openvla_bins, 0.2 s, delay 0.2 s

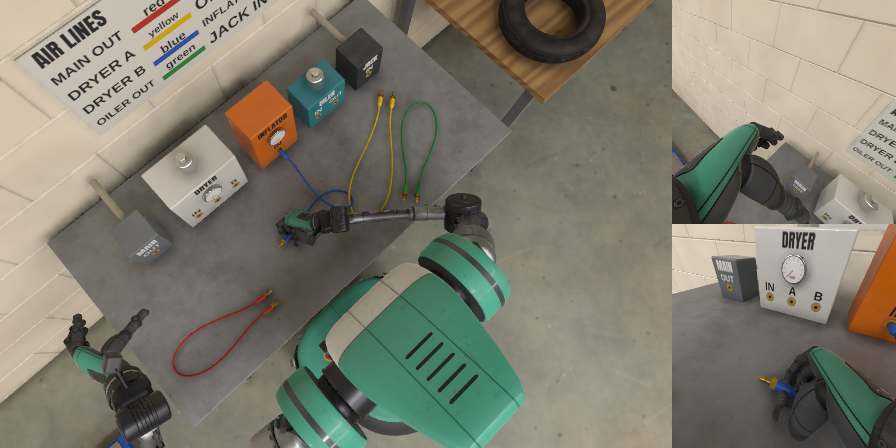R -147 47 1379, -35 60 72, -76 -63 15, 1, tips 18 35 105, 18 58 107, 7 44 68, -10 40 61, -21 39 55. L -412 172 837, -8 -60 79, 99 -11 2, 96, tips 15 12 123, 21 -106 124, 4 -106 125, -13 -107 122, -28 -104 102. Base. Camera 1347, 1 -24 -97

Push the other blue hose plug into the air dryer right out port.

128 125 116 128 129 130 0 128 129 128 128 127 128 128 128 127 128 128 127 128 128 127 128 128 128 128 128 128 255 128 128 128 128 128 128 128 128 128 128 128 128 128 128 128 128 128 128
